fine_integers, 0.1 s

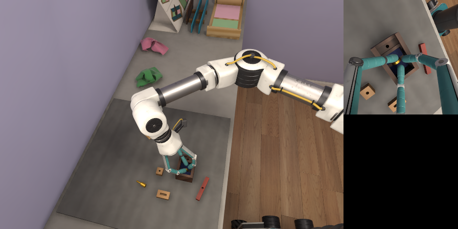R 558 -180 57, -37 4 -93, -34 92 18, 12, tips 0 -13 200, 8 5 198, -13 8 200. Camera 548 173 846, 9 -59 -80, -99 -10 -3
55758,-17987,5651,5303,-27186,-1652,1217,0,-1264,19975,820,508,19820,-1303,778,19952

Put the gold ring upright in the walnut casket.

55760,-18076,6933,5304,-27183,-1644,1608,0,-1606,19973,1125,695,19869,-1547,972,19951
